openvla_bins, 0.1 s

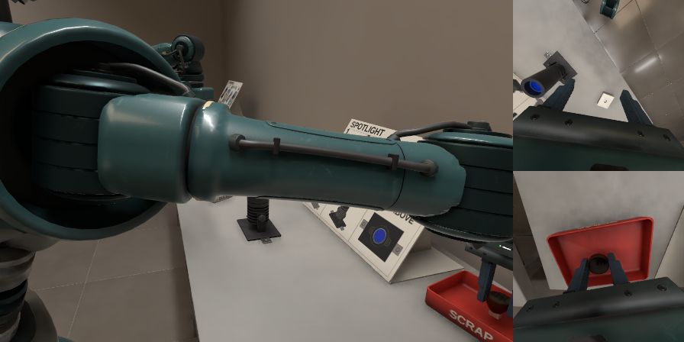R 399 215 549, 0 96 30, -52 -25 82, 34. L -161 -89 850, 0 95 30, -84 -17 52, 84. Base. Camera 419, 0 -95 -30

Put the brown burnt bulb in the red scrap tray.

128 128 128 128 128 128 65 128 128 128 128 128 128 194 128 128 128
